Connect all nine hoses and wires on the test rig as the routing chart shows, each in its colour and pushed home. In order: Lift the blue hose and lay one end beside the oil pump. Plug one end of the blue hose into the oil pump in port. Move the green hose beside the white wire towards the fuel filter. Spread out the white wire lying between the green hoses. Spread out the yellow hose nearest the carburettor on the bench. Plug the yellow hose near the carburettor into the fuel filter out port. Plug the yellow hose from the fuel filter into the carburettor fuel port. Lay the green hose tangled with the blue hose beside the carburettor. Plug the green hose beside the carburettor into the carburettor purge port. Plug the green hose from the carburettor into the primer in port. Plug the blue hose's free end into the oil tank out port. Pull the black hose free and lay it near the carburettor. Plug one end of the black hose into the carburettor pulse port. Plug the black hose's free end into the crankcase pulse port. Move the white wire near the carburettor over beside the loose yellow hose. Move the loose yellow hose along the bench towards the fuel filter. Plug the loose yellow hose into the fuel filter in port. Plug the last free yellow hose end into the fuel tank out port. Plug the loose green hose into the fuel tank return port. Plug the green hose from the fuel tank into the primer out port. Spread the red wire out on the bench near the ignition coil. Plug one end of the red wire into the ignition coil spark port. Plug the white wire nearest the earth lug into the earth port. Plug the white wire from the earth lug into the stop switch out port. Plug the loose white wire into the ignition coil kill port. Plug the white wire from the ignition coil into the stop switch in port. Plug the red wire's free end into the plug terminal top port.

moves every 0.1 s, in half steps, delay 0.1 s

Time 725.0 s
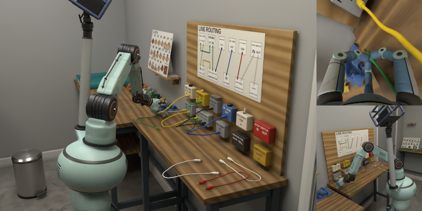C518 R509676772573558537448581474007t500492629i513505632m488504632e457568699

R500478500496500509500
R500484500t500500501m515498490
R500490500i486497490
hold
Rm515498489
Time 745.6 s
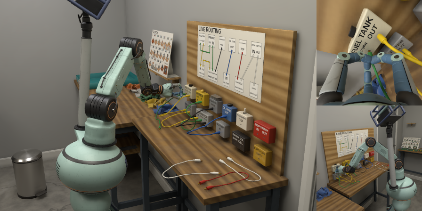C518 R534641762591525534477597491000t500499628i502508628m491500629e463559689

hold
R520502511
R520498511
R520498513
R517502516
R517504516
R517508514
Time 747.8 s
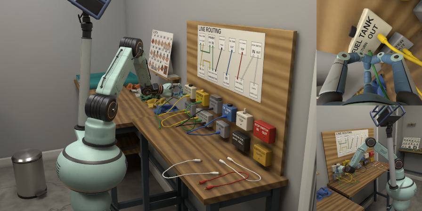C518 R534641762591525533477597492000t500499628i502508628m491500629e463559689

R515504508
R511506505
R509506504
R507506504i484485483m522491482
Rt500506495i490488489m516494488
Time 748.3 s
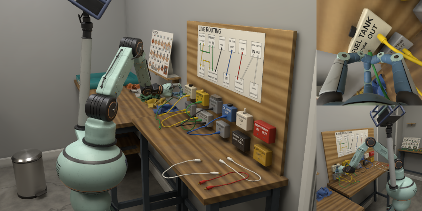C518 R534641762591524534477597492000t500498628i502508628m491500629e462558689

R507508506t500493501i503496499m503501498
Rt500484505i513502504m493507503
Rt500485505i514505505m492509503
Ri516505506
Ri515504507m497507502
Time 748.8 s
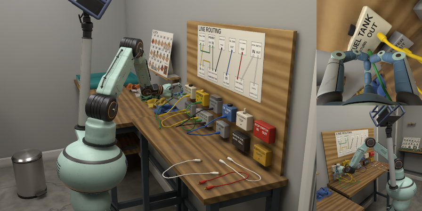C518 R534642763591524534477597492010t500486631i507507627m486504631e462559689

Ri515504507m500504501
Ri514504508
R502502499
hold
Ri501500501m500499500
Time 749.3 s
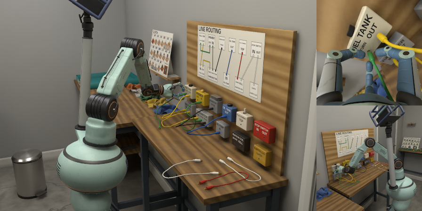C518 R535642763591524533477597492027t500481633i523512635m484510633e463559690

Ri499500500
Ri497499499
Ri496499498
Ri496498498
R497502497i496498498
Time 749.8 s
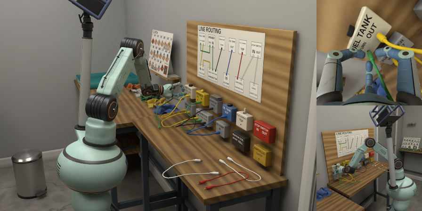C518 R535642763591524533477597492025t500481633i521511635m484509633e463559690

R495504497i496498499
R493506496i497499499
R491506496i498500499
hold
hold
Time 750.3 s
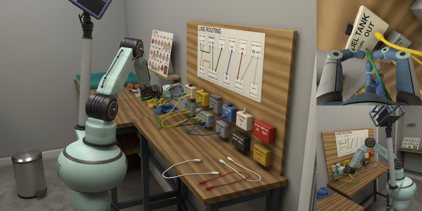C518 R533643762591524533477597492021t500481633i516509633m484509633e462559690

hold
Ri501500500
hold
Rt500505500i496498500m504498500
hold
Rt500505500m505498500
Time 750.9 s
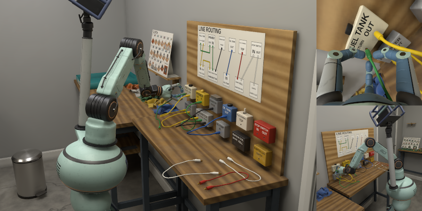C518 R533643762591524533477597492021t500481633i516509632m484509633e462559690

Rt500505500i496497500m505497500
Rt500504500i496497500m504497500
Rt500505500m505497500
Rt500505500i496497500m505497500
Rt500505497i493496496m507496495
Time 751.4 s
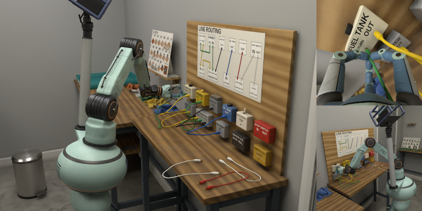C518 R533644762591524533477597492006t500490633i510506633m490506633e462559690

Rt500513490i483490486m517490485
Rt500520483i475486475m525485474
Rt500521482i474485473m526485472
hold
hold
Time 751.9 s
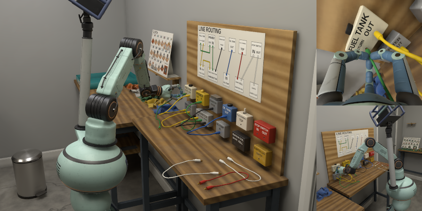C518 R533643762591524533477597492006t500491634i510506634m490506634e462559690

R504498501
R506496501
R506496501
R508496502
R510496502
R510494502
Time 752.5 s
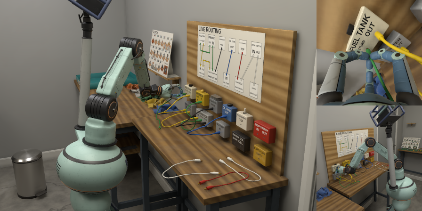C518 R533643762591524533477597492005t500492634i510506634m491507634e462559689

R512496503
R512496503
R510498502t500515488i478488479m522488479
hold
R511500505
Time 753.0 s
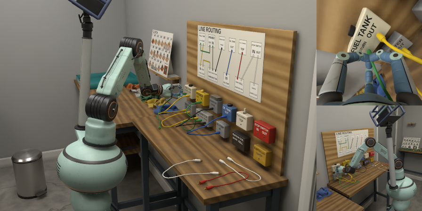C518 R534642762591524533477597492000t500496630i506503630m494503630e462559689

R513502505
R514504503m522487478
R516504502
R516502500498500500500
R513498499
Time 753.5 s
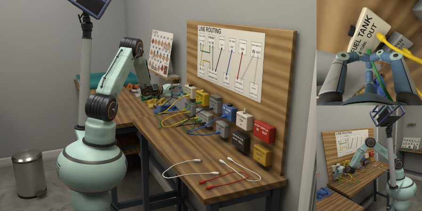C518 R534642762591524533477597492000t500496630i505504630m494504631e463559689

R510496500
R510496502
R509498504
R509500504
hold
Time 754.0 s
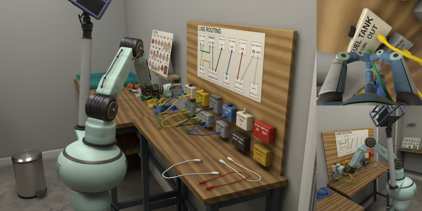C518 R535642762591524533477597491000t500496630i505504630m494504631e463559689

hold
hold
R508500502
R502500500
R496502499t500515487
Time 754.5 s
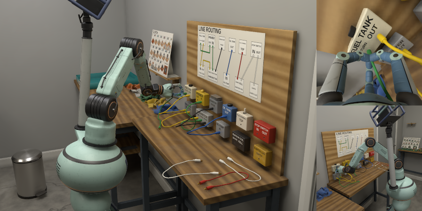C518 R535642762591524533477597491000t500496630i505504630m494504631e463559689

R494502499
R497500497t500514488i480488480m521488479
Rt500515487i479487479m522487478
Ri478487478m522487477
Rt500516486
